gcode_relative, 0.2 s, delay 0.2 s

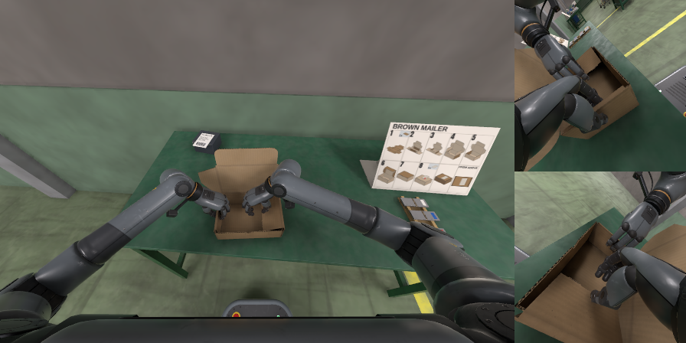R 450 -5 67, 0 -7 -100, -3 100 -7, 28, tips 17 27 123, 26 71 124, 6 74 124, -15 76 121. L 435 148 59, 0 0 -100, -1 100 0, 3, tips 17 -37 123, 24 -57 124, 6 -57 124, -13 -57 120. Base. Head 0 49. Camera 127 -1 667, 66 0 -75, 0 -100 0

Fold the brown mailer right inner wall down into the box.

T1 G91 G1 X-1.9 Y-11.5 Z17.7 A1.3 B0.3 C0.0 S45.5
T2 G91 G1 X0.0 Y0.0 Z0.0 A0.0 B0.0 C0.0 S0.0
